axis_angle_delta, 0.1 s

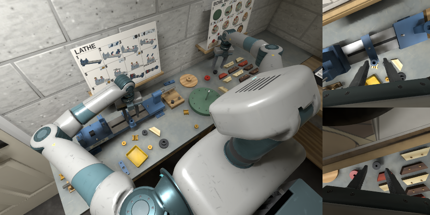R 615 -701 70, 0 1 -100, -42 -91 -1, 59. L 540 67 140, 0 0 -100, -21 -98 0, 50. Base. Camera 48 221 926, 47 -33 -82, -56 -83 1

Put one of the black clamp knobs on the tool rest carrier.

right position: 0.0 0.0 0.0
left position: -2.5 -1.1 -0.1; rotation: 0.01 0.00 -1.00 11.1
base: 0.0 0.0 0.0
